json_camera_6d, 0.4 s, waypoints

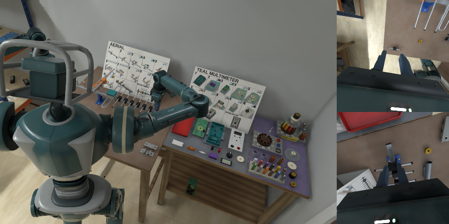R -62 -33 1348, -11 70 71, -33 64 -69, 23. L -604 -189 1187, -11 70 71, 91 36 -21, 36. Base. Camera 1056, 11 -70 -71
{"right": {"position": [-0.062, -0.033, 1.348], "rotation": [0.937, 0.311, -0.161, -0.332, 0.643, -0.690], "gripper": 0.023}, "left": {"position": [-0.604, -0.189, 1.187], "rotation": [0.401, -0.618, 0.676, 0.909, 0.358, -0.212], "gripper": 0.036}, "base": [0.000, 0.000, 0.000]}

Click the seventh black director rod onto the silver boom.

{"right": {"position": [-0.065, -0.030, 1.350], "rotation": [0.937, 0.310, -0.160, -0.331, 0.644, -0.690], "gripper": 0.012}, "left": {"position": [-0.604, -0.189, 1.187], "rotation": [0.401, -0.618, 0.676, 0.909, 0.358, -0.212], "gripper": 0.036}, "base": [0.000, 0.000, 0.000]}
